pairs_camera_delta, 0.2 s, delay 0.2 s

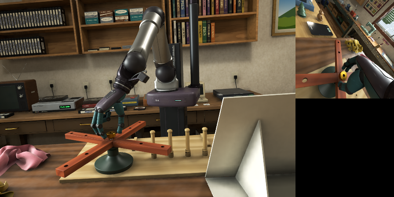R -117 107 657, 8 98 20, -85 17 -49, 38, tips 15 20 124, 24 74 125, 6 73 125, -10 40 65, -21 39 59. Base. Camera 348, -7 -98 -19

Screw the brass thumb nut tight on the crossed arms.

position x=-3 y=+0 z=-1 rotation rx=-3.9 ry=-45.0 rz=-8.5 grip=-1 thumb thumb_x=+0 thumb_y=+0 thumb_z=+0 index index_x=+0 index_y=+0 index_z=+0 middle middle_x=+0 middle_y=+0 middle_z=+0 ring ring_x=+0 ring_y=+0 ring_z=+0 little little_x=+0 little_y=+0 little_z=+0 | base forward=+0 left=+0 turn_left=+0.0
